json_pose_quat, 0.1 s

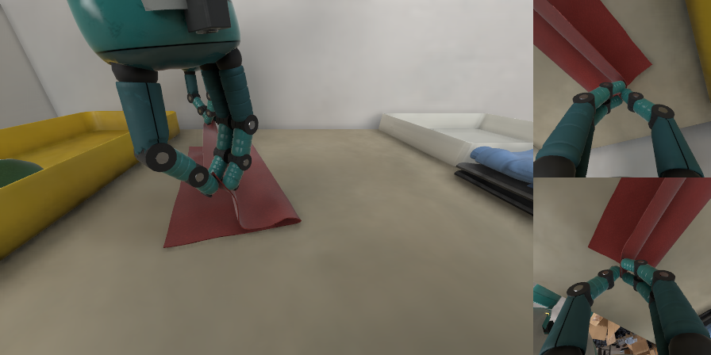R 342 48 71, 10 -9 -99, 76 -63 13, 0, tips 0 -10 147, 12 7 148, -12 7 149. L 606 122 74, -7 -11 -99, 52 84 -13, 0, tips 0 6 146, 12 -4 148, -12 -6 147. Base. Head 0 29. Camera 186 0 152, 88 0 -48, 0 -100 0
{"right": {"position": [0.342, 0.048, 0.071], "rotation": [0.062, 0.904, 0.423, 0.028], "gripper": 0.000, "thumb": [0.000, -0.010, 0.147], "index": [0.012, 0.007, 0.148], "middle": [-0.012, 0.007, 0.149]}, "left": {"position": [0.606, 0.122, 0.074], "rotation": [0.018, -0.274, -0.959, 0.065], "gripper": 0.000, "thumb": [0.000, 0.006, 0.146], "index": [0.012, -0.004, 0.148], "middle": [-0.012, -0.006, 0.147]}, "base": [0.000, 0.000, 0.000], "head": [0.002, 0.500]}

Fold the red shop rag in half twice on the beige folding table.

{"right": {"position": [0.341, 0.050, 0.070], "rotation": [0.068, 0.903, 0.423, 0.029], "thumb": [0.000, 0.007, 0.139], "index": [0.012, -0.006, 0.142], "middle": [-0.012, -0.008, 0.142]}, "left": {"position": [0.606, 0.124, 0.073], "rotation": [0.018, -0.274, -0.959, 0.069], "thumb": [0.000, -0.010, 0.139], "index": [0.012, 0.009, 0.142], "middle": [-0.012, 0.005, 0.142]}, "head": [0.002, 0.501]}
